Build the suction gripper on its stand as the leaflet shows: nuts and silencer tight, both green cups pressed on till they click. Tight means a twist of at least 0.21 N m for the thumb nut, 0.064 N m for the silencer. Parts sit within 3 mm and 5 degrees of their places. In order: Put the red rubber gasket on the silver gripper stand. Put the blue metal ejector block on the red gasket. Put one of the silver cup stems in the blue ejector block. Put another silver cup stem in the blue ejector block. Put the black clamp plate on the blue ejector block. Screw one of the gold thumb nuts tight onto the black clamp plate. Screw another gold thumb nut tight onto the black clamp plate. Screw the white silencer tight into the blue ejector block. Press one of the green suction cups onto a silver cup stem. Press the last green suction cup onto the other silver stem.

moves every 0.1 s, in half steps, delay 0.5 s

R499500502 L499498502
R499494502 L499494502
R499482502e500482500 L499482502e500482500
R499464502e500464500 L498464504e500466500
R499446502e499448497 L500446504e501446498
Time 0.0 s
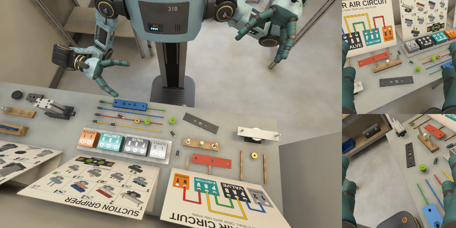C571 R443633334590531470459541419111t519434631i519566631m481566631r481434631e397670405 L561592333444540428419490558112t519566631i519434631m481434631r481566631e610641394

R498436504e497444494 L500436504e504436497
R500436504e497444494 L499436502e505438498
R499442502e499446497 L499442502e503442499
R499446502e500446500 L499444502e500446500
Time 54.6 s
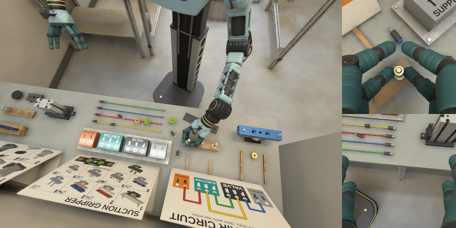C571 R382632377496574433400500507111t519434631i519566631m481566631r481434631e416628473 L512684279445570455437500578000t519507629i519492629m481488631r481513631e569638375

L501490503t500497499r500488495
L499476502i500506498m500513495r500487495
L499456502
L499440502i500505498
L502422501m500512495r500488495
L502406501t500498499i500504498m500511495r500489495
L501402503i500503498m500510496r500490496
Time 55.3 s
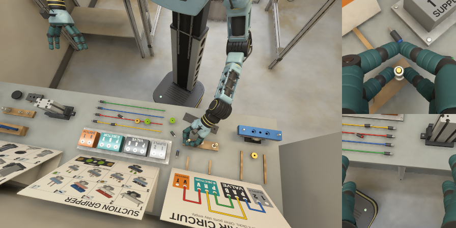C571 R382632377496574433400500507111t519434631i519566631m481566631r481434631e416628473 L511682279445570455437500578000t519506629i519494628m481488631r481513630e569638375

L499414502
L499438502i500502499
L500466500i500503499
hold
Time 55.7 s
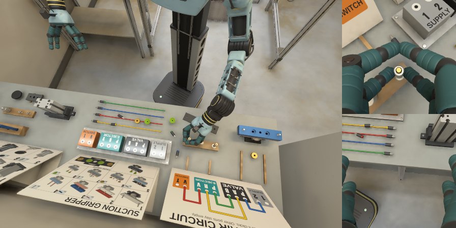C571 R382632377496574433400500507111t519434631i519566631m481566631r481434631e416628473 L512668279445570455437501577000t519506629i519494628m481488631r481513631e571637375

Li500504498m500511495r500489495
hold
hold
B501498504
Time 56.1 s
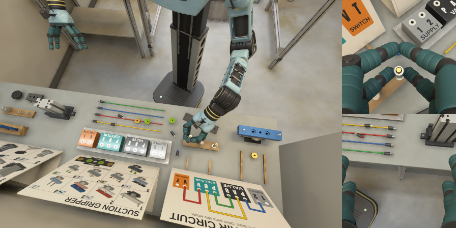C571 R382632377496574433400500507111t519434631i519566631m481566631r481434631e416628473 L511659279445570455437501577000t519506629i519493628m481488631r481513631e572636372

L501498503t500497499i500504498 B506493515
Li500505498m500512495r500488495 B512485531
L496498500501500498500 B519478547
B524473559
Li500504498m500511495r500489495 B527470567
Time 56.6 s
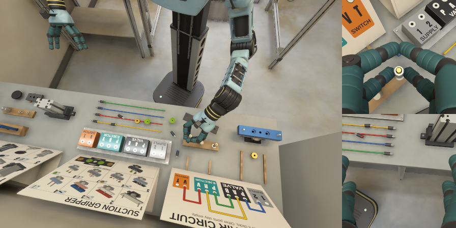C571 R382632377496574433400500506111t519434631i519566631m481566631r481434631e416628473 L512659279445570455436500577000t519506629i519494628m481488630r481513630e572636372

Lt500498499m500511496r500489496 B528468570
Lm500510496 B528469569
Li500503499r500490496 B526471563
B521476553
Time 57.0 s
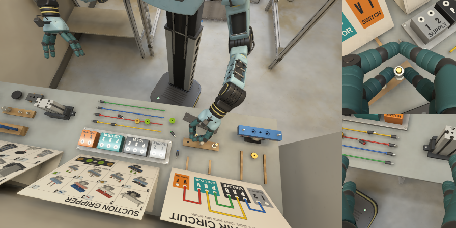C571 R378632357506574433400500491111t519434631i519566631m481566631r481434631e400628460 L521658280453571447426501567000t519506629i519494628m481488630r481513630e568636379

B515482539
B508490522
hold
hold
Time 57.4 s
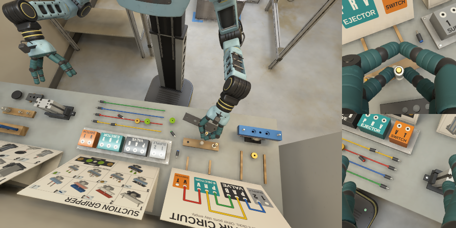C571 R377632330519574436404500472111t519434631i519566631m481566631r481434631e378628435 L532658282464571439414501551000t519506629i519493628m481488631r481513631e559636389

hold
hold
L498500499
hold
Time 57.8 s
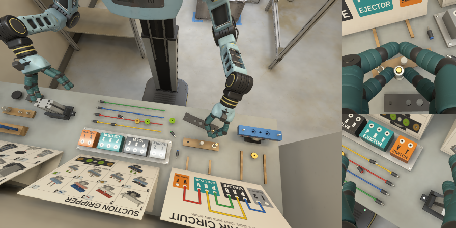C571 R378632323523574437406500467111t519434631i519566631m481566631r481434631e372628424 L536658284468571437411501546000t519506629i519493628m481488631r481513631e556636393

hold
hold
hold
hold
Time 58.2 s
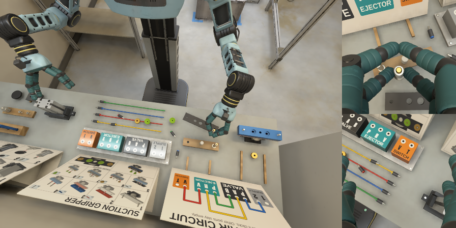C571 R378632323522574437406500467111t519434631i519566631m481566631r481434631e372628424 L536659283468571437411500546000t519506629i519493628m481488631r481513631e556636393

hold
L527496512500492500500
L557494524500482500500
L596490541500468500500
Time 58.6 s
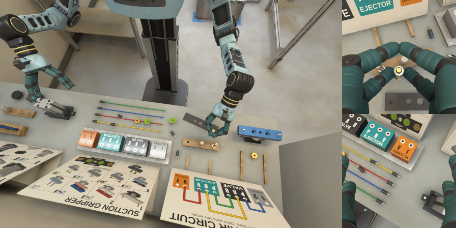C571 R378632323522574437406500467111t519434631i519566631m481566631r481434631e372628424 L536658284468571437411500546000t519506629i519493628m481488631r481513631e556636393

L626490552500458500500
L648488559500452500500
L656490561500450500500
L650492558500450500500
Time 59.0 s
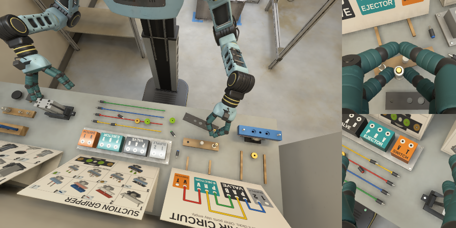C571 R378632323522574437406500467111t519434631i519566631m481566631r481434631e372628424 L542658286471571436409500541000t519506629i519493628m481488631r481513631e556636395

L641500555500450500500
L642512556501450498500
L645522556501450498500
L627524550501456498500
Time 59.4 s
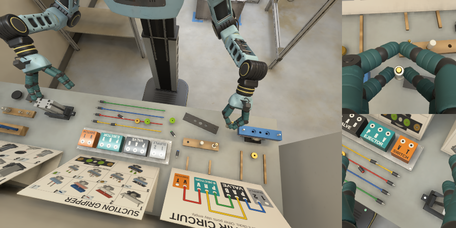C571 R378632323522574437406500467111t519434631i519566631m481566631r481434631e372628424 L566656295489571430401500515000t519506629i519493628m481488631r481513631e556635405

L599520540499466497500
L557514524
L527506512500490500500
L509502505500496500500
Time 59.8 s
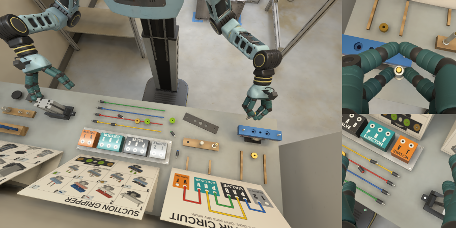C571 R378632323522574437406500467111t519434631i519566631m481566631r481434631e372628424 L587658303506571430400499491000t519506629i519493628m481488631r481513631e554634410

hold
hold
hold
L505500473501500498500
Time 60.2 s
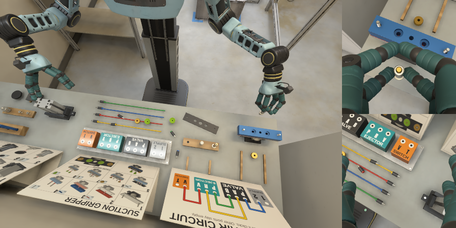C571 R379632323522574437406500467111t519434631i519566631m481566631r481434631e372628424 L600661308516571431403500476000t519506629i519493628m481488631r481513631e553634410

L511500447
L514502423
L516502415499498497500
L516502415499498497500e530496428
L516502420
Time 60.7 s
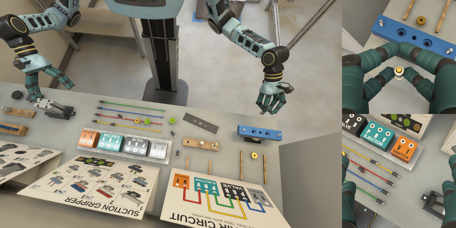C571 R378632323522574437406500467111t519434631i519566631m481566631r481434631e372628424 L601661306517571431403500476000t519506629i519493628m481488631r481513631e553634410

L512506440499500497500
L508512464
L502516483
L500518496
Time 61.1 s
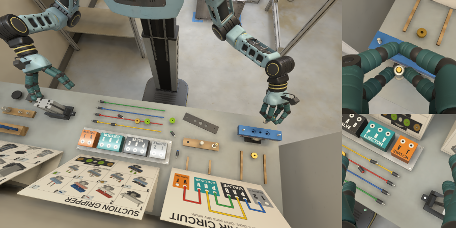C571 R379632323522574437406500467111t519434631i519566631m481566631r481434631e372628424 L604662291518571432403501475000t519506629i519493628m481488631r481513631e558635397

L500520500
L499520502
L499520502
L501518503
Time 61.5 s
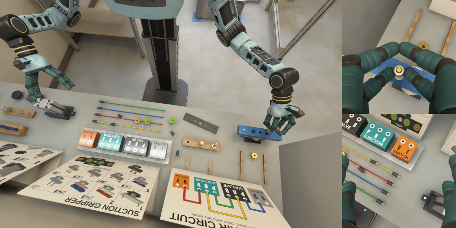C571 R379632323522574437406500467111t519434631i519566631m481566631r481434631e372628424 L605664285518570431403502476000t519506629i519493628m481488631r481513631e560634390

L501512503
hold
hold
hold
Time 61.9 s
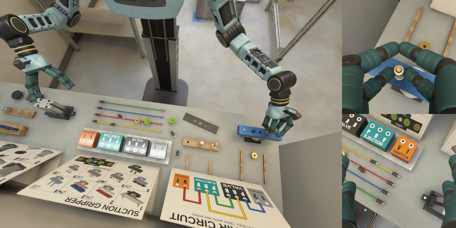C571 R379632323522574437406500467111t519434631i519566631m481566631r481434631e372628424 L605668285518570431403502476000t519506629i519493628m481488631r481513631e560634390

Lt500500499i500502499m500508497r500492497
L499498502t500507501i500494501m500500499r500500499
Lt500515502i500485502m500491500r500509500
L498496508t500517503i500482503m500487501r500512501
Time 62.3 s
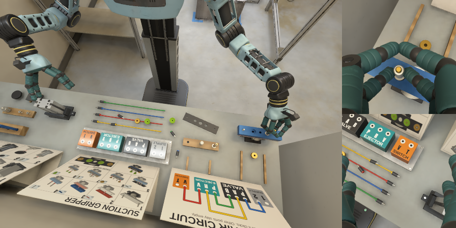C571 R378632323522574437406500467111t519434631i519566631m481566631r481434631e372628424 L605669285518570431403502476000t519506629i519493628m481488631r481513631e559635390

L493482535i500486502m500488501r500512501
L480468562r500507501
L462464570500506500500t500502500m500497500r500503500
L440470556500512500500
L411490522502524501500
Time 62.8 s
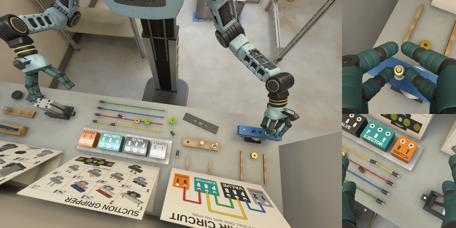C571 R379632323522574437406500467111t519434631i519566631m481566631r481434631e372628424 L605669285518570431403502476014t519516630i519486630m481484630r481516630e559635390

L385506490502534501500
L368518467501540503500
L358522460501542503500e493504492
L355526458501544503500
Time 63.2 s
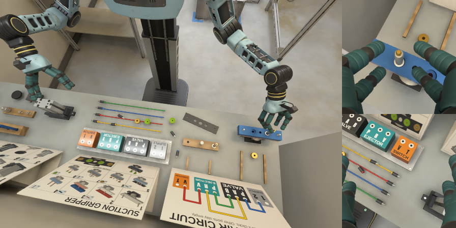C571 R379632323522574437406500467111t519434631i519566631m481566631r481434631e372628424 L601664293518570431403502477033t519525632i519475631m481475631r481525631e556635400

L354532460501544503500
L366544462501544503500
L384556467501542503500
L410560474499536502500
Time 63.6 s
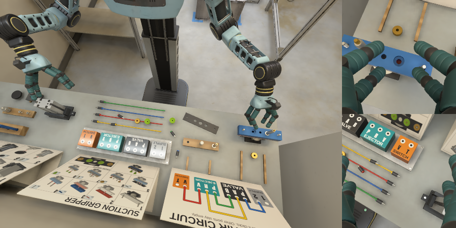C571 R378632323522574437406500467111t519434631i519566631m481566631r481434631e372628424 L579666291503571429400502497033t519525631i519475631m481475631r481525631e553636402

L431556481499528502500
L457538491499518502500
hold
L493506501
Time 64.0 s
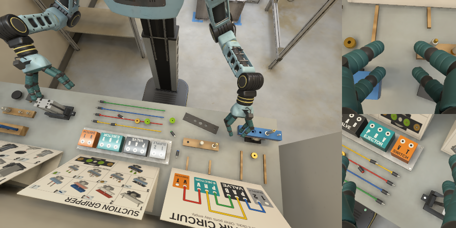C571 R378632323522574437406500467111t519434631i519566631m481566631r481434631e372628424 L556672284486571431402501522034t519525631i519475631m481475631r481525631e552637397

hold
hold
L499504488
L497510476
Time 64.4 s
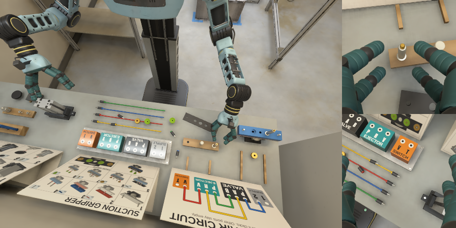C571 R378632323522574437406500467111t519434631i519566631m481566631r481434631e372628424 L547680281477571433406501534034t519525631i519475631m481475631r481525631e552638394

L495514468
L493514467
L491512470
L491510475
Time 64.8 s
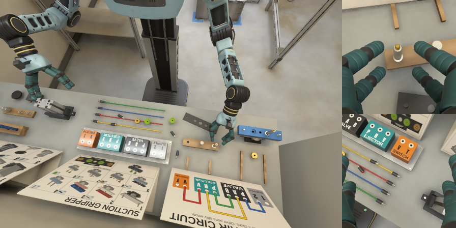C571 R378632323522574437406500467111t519434631i519566631m481566631r481434631e372628424 L547680280476571434406500534034t519525631i519475631m481475631r481525631e552638393

hold
L497502494
hold
hold
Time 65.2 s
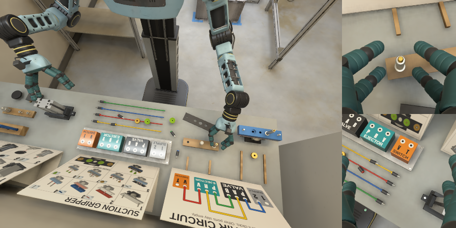C571 R378632323522574437406500467111t519434631i519566631m481566631r481434631e372628424 L545683275476571434406500534034t519525631i519475631m481475631r481525631e551638388

Lt500493500i500506500m500506500r500494500
Lt500487500i500512500m500512500r500488500
Lt500487500i500512500m500512500r500488500
Lt500496499i500505499m500505499r500495499
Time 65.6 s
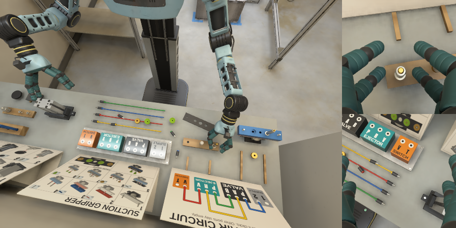C571 R378632323522574437406500467111t519434631i519566631m481566631r481434631e372628424 L545684273476571434406500534034t519525631i519475631m481475631r481525631e550638385

Lt500488495i500518493m500518493r500482493
Lt500481490i500529485m500529485r500471485
Lt500480490i500529484m500530484r500470484
Lt500487494i500519489m500527486r500473486
Lt500489495i500516491m500524487r500476487
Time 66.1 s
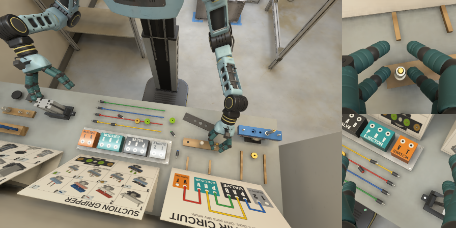C571 R378632323522574437406500467111t519434631i519566631m481566631r481434631e372628424 L545684273476571434406500534012t519513631i519485631m481485631r481515631e550638385

Lt500491496i500513493m500521489r500479489
Lt500493497i500511494m500519491r500481491
Lt500494497i500510495m500517492r500483492
Lt500495498i500508496m500516493r500484493
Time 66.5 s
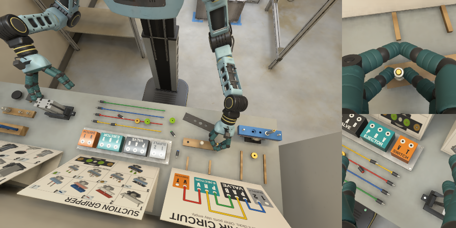C571 R378632323522574437406500467111t519434631i519566631m481566631r481434631e372628424 L545684273476571434406500534000t519507629i519495628m481488631r481512631e550638385

Lm500515493r500485493
Lt500496498i500507497m500514494r500486494
Li500506497m500513494
Lt500496499m500513495r500487495
Lt500497499i500505498m500512495
hold
L498492504m500512495r500488495
L498478504t500497499i500504498m500511496r500489496
L499462502t500498499i500503498m500510496r500490496
L501448503i500503499
L502442501t500504502i500495503m500501501r500498501
L501442503m500502501
L500452500r500497500
hold
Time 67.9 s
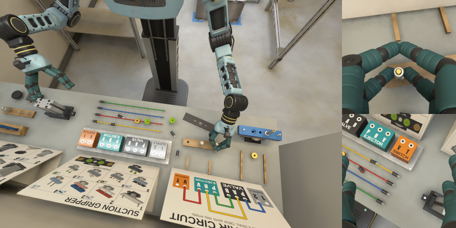C571 R378632323522574437406500467111t519434631i519566631m481566631r481434631e372628424 L544680273476571434406500534000t519507629i519494628m481488631r481513631e550638386

Lm500504498
Lr500495498
L501498503m500505498
hold
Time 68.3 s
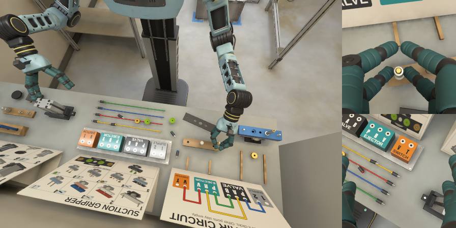C571 R378632323522574437406500467111t519434631i519566631m481566631r481434631e372628424 L544672273476571434406500534004t519510631i519490631m481487632r481513632e552638386

Lm500506498r500494498
hold
L503496504
L518486517500496500500m500507498
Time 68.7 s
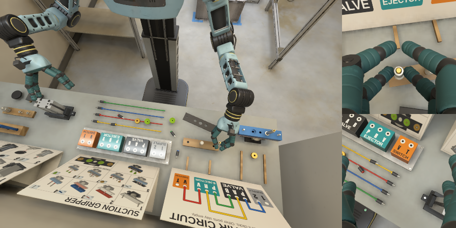C571 R378632323522574437406500467111t519434631i519566631m481566631r481434631e372628424 L544670273476571434406500534005t519511631i519490631m481487632r481513632e552638386

L538474534500490500500m500507497r500493497
L562456558499484502500
L580444575499478502500m500508497
L596438588500476500500r500492497
L603440592502474501500
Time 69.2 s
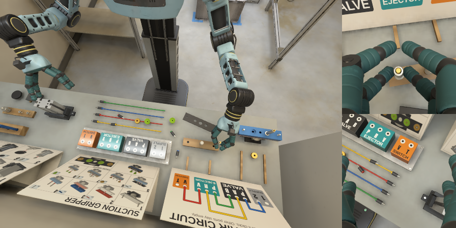C571 R378632323522574437406500467111t519434631i519566631m481566631r481434631e372628424 L546669274477571433406500533005t519511631i519490631m481487632r481513632e552638386

L601456591502474501500m500509497
L598476587502474501500
L601500591500474500500r500491497
L606516594500474500500m500509496r500491496
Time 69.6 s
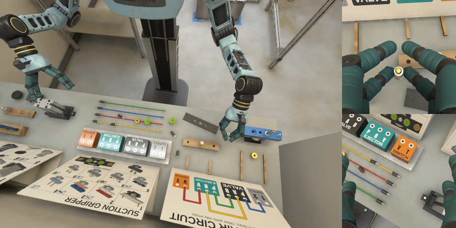C571 R378632323522574437406500467111t519434631i519566631m481566631r481434631e372628424 L560660286485570431402500521005t519511631i519489631m481487632r481513632e555636397

L593524584500478500500
L571522566500482500500m500510496r500490496e490486544
L541514538
L519508519501494498500
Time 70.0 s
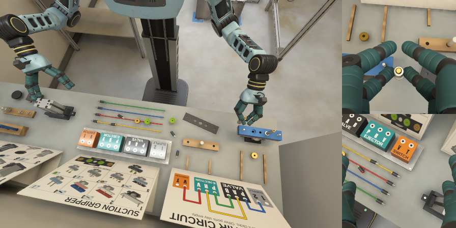C571 R378632323522574437406500467111t519434631i519566631m481566631r481434631e372628424 L577657301495571430400499507005t519511631i519489631m481487632r481513632e555634409

Lr500489496
Lm500511496
hold
hold
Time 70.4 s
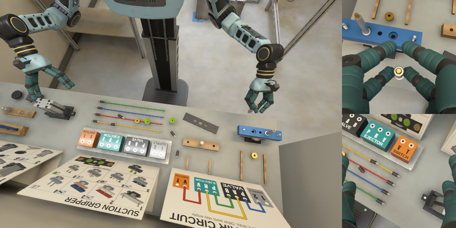C571 R379632323522574437406500467111t519434631i519566631m481566631r481434631e372628424 L588660311501571429400499498005t519511631i519489631m481488631r481513631e553632417

L502500471r500488496
L502502442m500512496
L502502420501500498500r500488495
L504502413m500512495r500488495
L505502412m500513495
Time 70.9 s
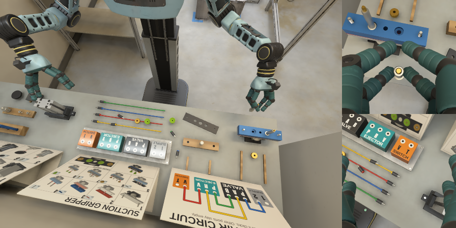C571 R378632323522574437406500467111t519434631i519566631m481566631r481434631e372628424 L589660312502571430400500497005t519511631i519489631m481488631r481513631e553631418

L504502416499498497500r500487495
L501506435499498497500
L500512457m500513494
L500516479r500487494
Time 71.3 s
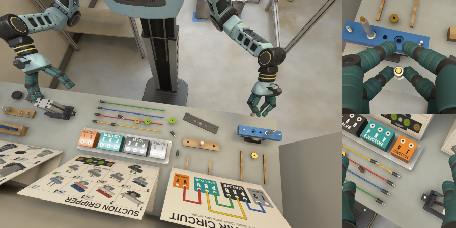C571 R379632323522574437406500467111t519434631i519566631m481566631r481434631e372628424 L589661300502571430400500497005t519511631i519489631m481488632r481512632e557633408

L499518493m500514494
L500518500r500486494
L501520503m500514494
L501520503r500486494
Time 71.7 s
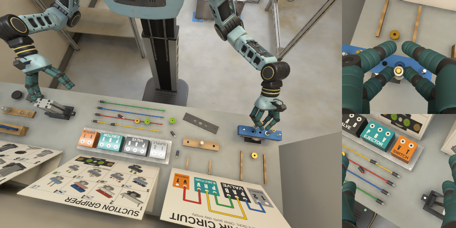C571 R379632323522574437406500467111t519434631i519566631m481566631r481434631e372628424 L589663288503571430400501497005t519511631i519489631m481488632r481512632e559634397

L499520502
L499514502
Lm500515493r500485493
hold
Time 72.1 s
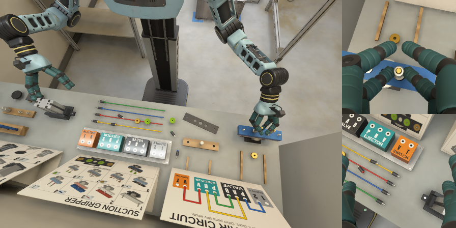C571 R379632323522574437406500467111t519434631i519566631m481566631r481434631e372628424 L589666287503571430400501496005t519511631i519489631m481488632r481512632e559635396

hold
hold
L501500503t500512500i500488500m500503495r500497495
L501498503t500514500i500485500m500498496r500502496
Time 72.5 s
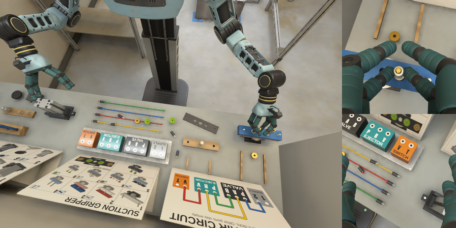C571 R378632323522574437406500467111t519434631i519566631m481566631r481434631e372628424 L589668287503571430400501496005t519511631i519489631m481488631r481512632e558635396

Li500487500m500496496r500504496
L502496505t500506500m500494498r500505498
L499486522m500493500r500506500
L499478545m500492503r500508503
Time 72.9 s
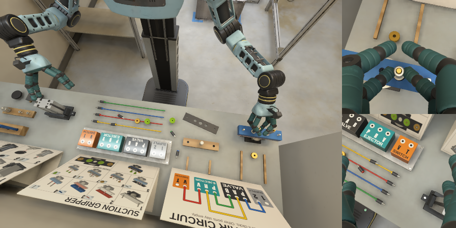C571 R378632323522574437406500467111t519434631i519566631m481566631r481434631e372628424 L589668287503571430400501496009t519513631i519488631m481488631r481513631e558635396

L497470560m500493504r500507504
L497470564m500495503
L497474555
L498478542r500501500
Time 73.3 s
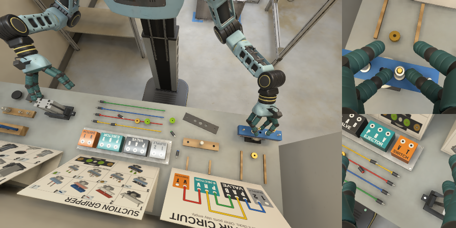C571 R379632323522574437406500467111t519434631i519566631m481566631r481434631e372628424 L589668288503571430400501496033t519525631i519475631m481482627r481517627e558635397

L497488526
L500494513
hold
hold
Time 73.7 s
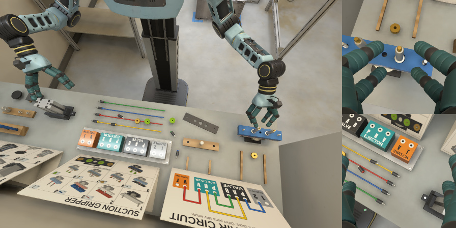C571 R378632323522574437406500467111t519434631i519566631m481566631r481434631e372628424 L589663299504571430400502496034t519525631i519475631m481475631r481524631e556634405

hold
L501486503
L499474502
L499474502
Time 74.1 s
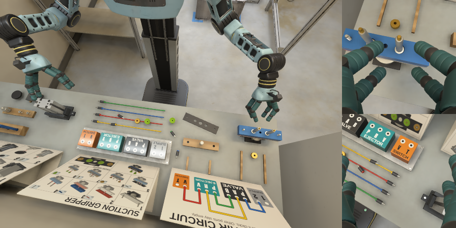C571 R378632323522574437406500467111t519434631i519566631m481566631r481434631e372628424 L589662301504571430400501496034t519525631i519475631m481475631r481525631e556634408

hold
hold
hold
hold
Lt500502501i500498501m500497501r500503501
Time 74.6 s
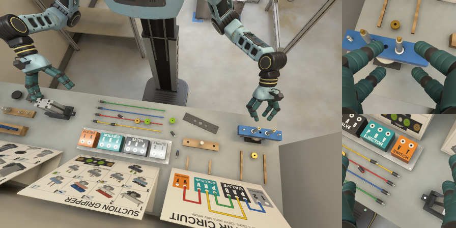C571 R378632323522574437406500467111t519434631i519566631m481566631r481434631e372628424 L589659301504571430400501496034t519525631i519475631m481475631r481525631e557633408

Lt500512503i500488503m500488503r500512503
Lt500524503i500474503m500473503r500527503
Lt500533500i500465500m500464500r500536500
Lt500530497i500469497m500469497r500532497
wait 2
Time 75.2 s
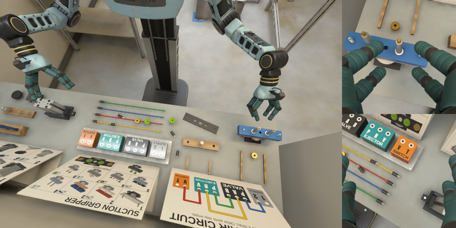C571 R378632323522574437406500467111t519434631i519566631m481566631r481434631e372628424 L589658301504571430400501496039t519528632i519472632m481473632r481527632e557633408

Lm500496499
Lr500501500
L492498502503508499500t500488500i500511500m500512500r500487500
L478496504508522498500m500512500r500487500e528486504
